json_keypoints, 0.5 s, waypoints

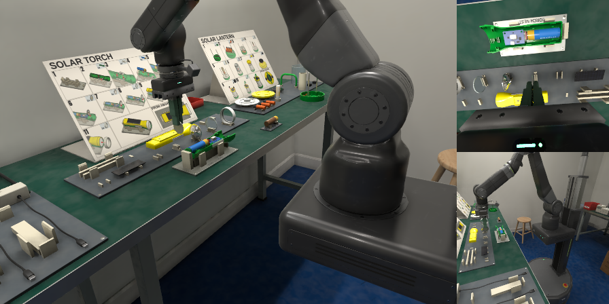R 560 -57 94, 0 0 -100, 6 100 0, 1. Base. Camera -31 561 370, 52 -75 -41, -83 -55 -5
{"arm": {"points": [559.6, -56.8, 214.4, 558.9, -67.9, 94.4, 560.3, -46.5, 94.3]}, "base": [0.0, 0.0, 0.000]}

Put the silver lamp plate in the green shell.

{"arm": {"points": [483.7, -109.4, 227.5, 482.7, -119.3, 107.5, 483.9, -99.2, 107.5]}, "base": [0.2, -0.1, 0.000]}
